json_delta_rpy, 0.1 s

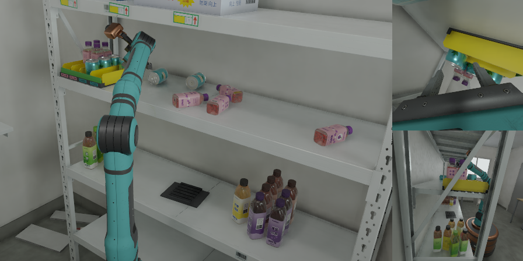R 661 327 622, 57 67 -48, -78 24 -58, 71. Base. Camera -874 -625 1043, 85 33 -40, 38 -92 5

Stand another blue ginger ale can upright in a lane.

{"arm": {"position": {"x": -2.0, "y": -6.1, "z": -3.1}, "rotation": {"roll": -5.8, "pitch": -2.6, "yaw": 3.4}}}
